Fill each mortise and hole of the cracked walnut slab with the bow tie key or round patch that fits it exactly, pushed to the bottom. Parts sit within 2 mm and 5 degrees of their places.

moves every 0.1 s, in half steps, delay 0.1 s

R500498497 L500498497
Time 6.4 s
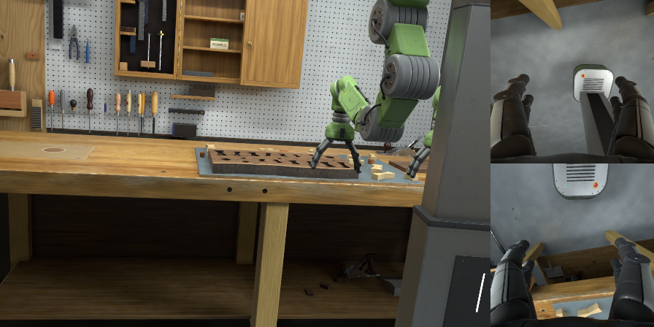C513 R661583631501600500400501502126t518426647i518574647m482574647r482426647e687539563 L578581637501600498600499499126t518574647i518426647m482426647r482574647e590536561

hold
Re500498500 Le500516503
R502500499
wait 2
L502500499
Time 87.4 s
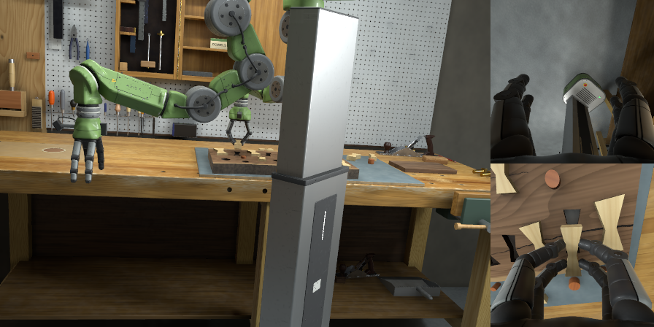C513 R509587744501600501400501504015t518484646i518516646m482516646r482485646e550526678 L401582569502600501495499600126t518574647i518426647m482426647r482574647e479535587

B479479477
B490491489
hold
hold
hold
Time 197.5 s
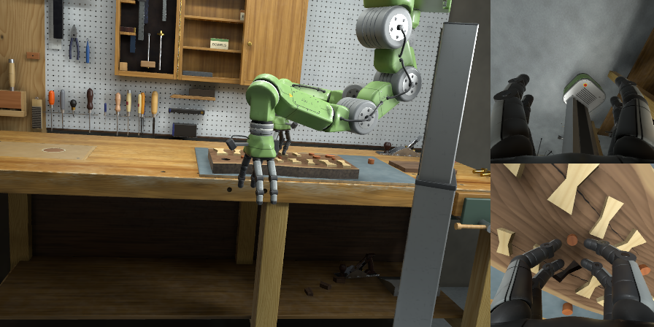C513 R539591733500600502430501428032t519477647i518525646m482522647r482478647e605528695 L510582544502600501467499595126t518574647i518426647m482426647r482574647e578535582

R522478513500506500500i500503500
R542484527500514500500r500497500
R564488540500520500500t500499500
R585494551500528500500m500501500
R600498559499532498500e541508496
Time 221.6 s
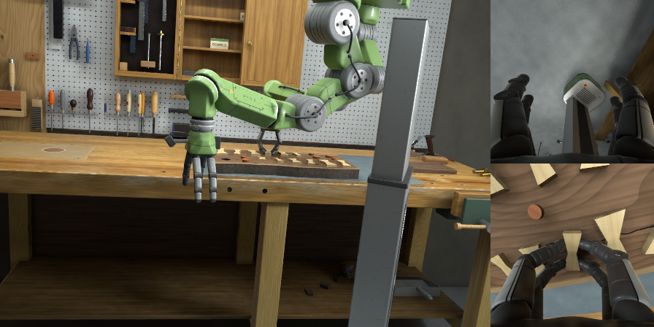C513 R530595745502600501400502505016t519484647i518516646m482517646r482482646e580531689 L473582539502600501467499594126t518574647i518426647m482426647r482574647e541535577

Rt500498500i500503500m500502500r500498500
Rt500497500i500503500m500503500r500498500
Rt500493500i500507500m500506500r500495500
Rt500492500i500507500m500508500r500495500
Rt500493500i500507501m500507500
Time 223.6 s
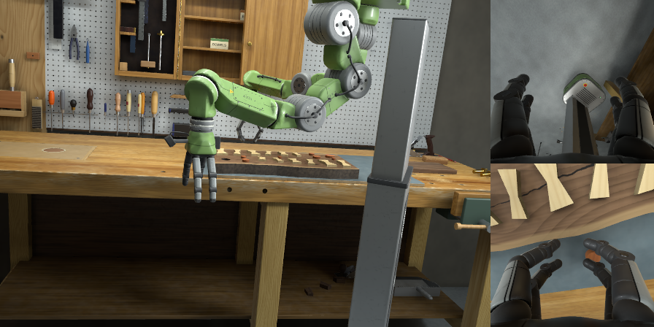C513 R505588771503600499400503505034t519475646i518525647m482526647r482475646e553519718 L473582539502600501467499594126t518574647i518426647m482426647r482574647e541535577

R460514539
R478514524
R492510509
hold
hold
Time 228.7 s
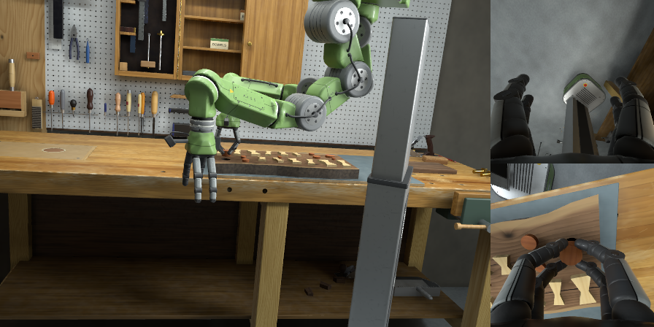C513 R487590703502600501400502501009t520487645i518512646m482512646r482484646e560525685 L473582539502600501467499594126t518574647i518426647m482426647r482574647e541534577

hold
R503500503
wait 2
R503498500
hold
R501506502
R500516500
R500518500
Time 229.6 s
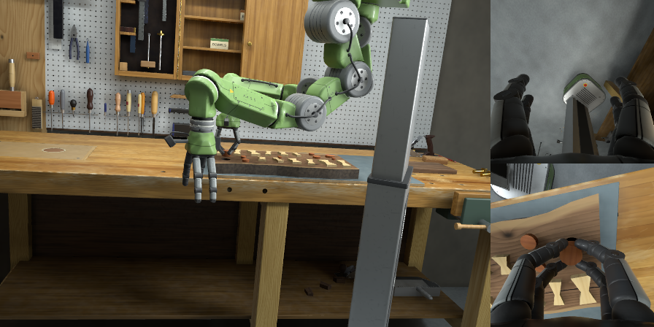C513 R487591704502600501400502501009t520487645i518512646m482512646r482484646e559525685 L473582539502600501467499594126t518574647i518426647m482426647r482574647e541534577

R502514499
R503512500
R503510500
hold
hold
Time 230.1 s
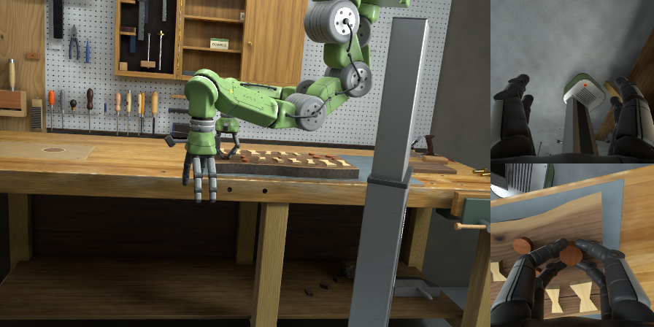C513 R486595704502600501400502501009t520487645i518512646m482512646r482484646e559526685 L473582539502600501467499594126t518574647i518426647m482426647r482574647e541534577

hold
R503502500t499505498i500491496m500491496r500510496
Rt499498500i500499499m500500499r500503498
Rt499491501i500509501m500509501r500494500
Rt499489501i500513501m500512501r500492500
Rt499491501i500513501m500512501r500491501
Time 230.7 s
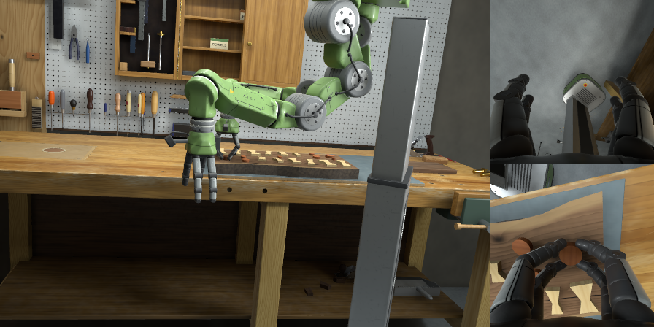C513 R486595704502600501400502501015t520483646i518514646m482515646r482483646e559527685 L473582539502600501467499594126t518574647i518426647m482426647r482574647e541534577

Rt499496500i500511500m500507500r500495500
Rt499499500m500503500r500498500
R501494502i500505500
R503484500t500501500
R503476500i500498500m500499500
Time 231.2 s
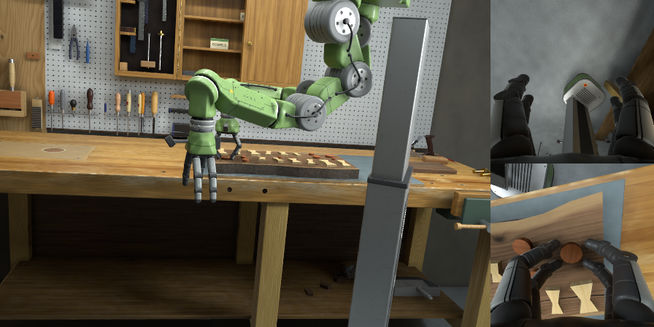C513 R486594704502600501400502501038t518475647i518528646m482525646r482475646e559526685 L473583539502600501467499594126t518574647i518426647m482426647r482574647e541534577

R502468499t500496500i500501500m500504500r500496500
R505448493t500490500i500506500m500509500r500490500
R508430485t500485500i500512500m500515500r500486500
R518436469t500483500i500516500m500517500r500483500e517486489
R525454452t500483500i500518500m500518500r500482500e523502483
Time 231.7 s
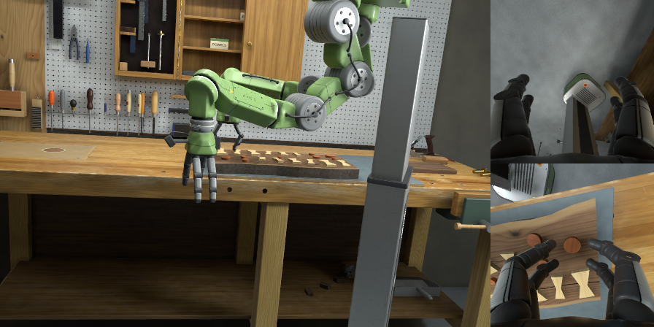C513 R487581701501600501400501501057t518463647i518536646m482536647r482464647e562522683 L473582539502600501467499594126t518574647i518426647m482426647r482574647e541534577

R530472446t500483500i500518500m500518500r500482500e524510482
R528484447t500483500i500518500m500518500r500482500
R523494459t500483500i500518500m500518500r500482500
R515498474t500482500i500518500m500518500r500482500
R508500488t500491501
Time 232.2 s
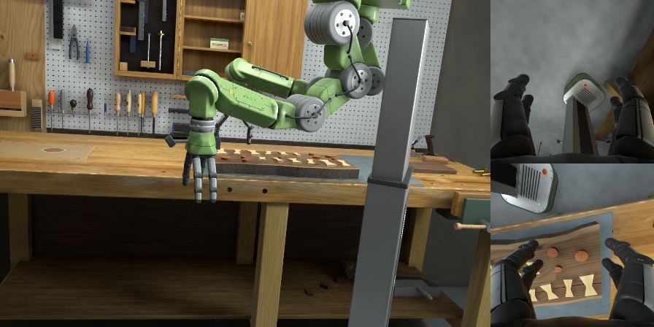C513 R493576688502600501400502501114t518435647i518565647m482564647r482435647e568523679 L473582539502600501467499594126t518574647i518426647m482426647r482574647e541535577

Rt500494500i500506500
Rt500498499m500502500
Rt500499499
hold
hold
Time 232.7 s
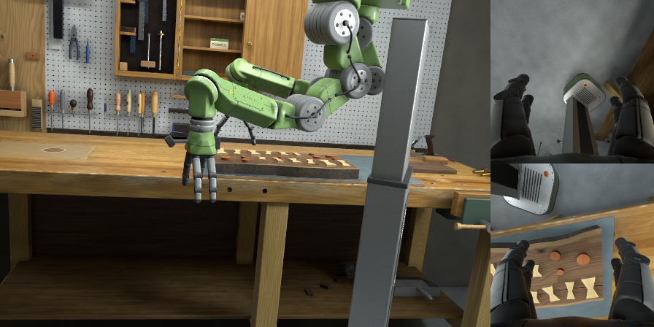C513 R494576687502600501400502501126t518426647i518574647m482574647r482426647e568523679 L473583539502600501467499594126t518574647i518426647m482426647r482574647e541535577

hold
hold
hold
hold
hold
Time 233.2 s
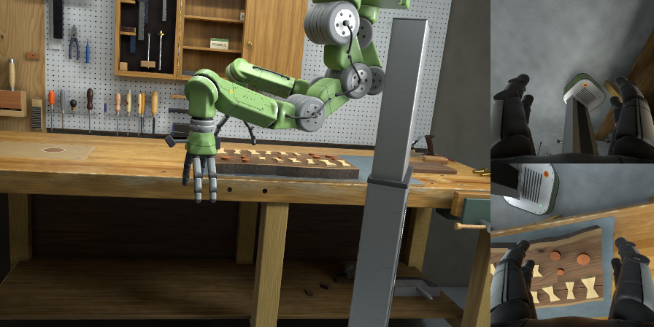C513 R494576687502600501400502501126t518426647i518574647m482574647r482426647e568523679 L473582539502600501467499594126t518574647i518426647m482426647r482574647e541535577

hold
hold
hold
hold
hold
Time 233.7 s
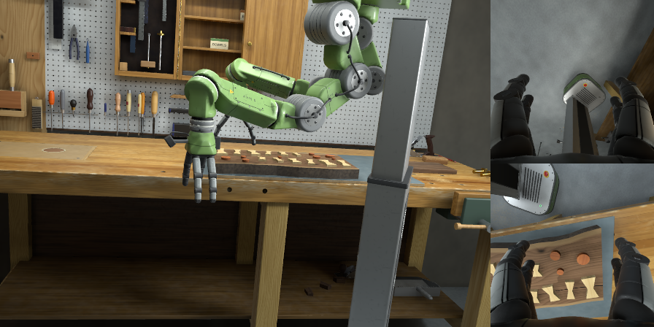C513 R494576687502600501400502501126t518426647i518574647m482574647r482426647e568523679 L473582539502600501467499594126t518574647i518426647m482426647r482574647e541535577

done
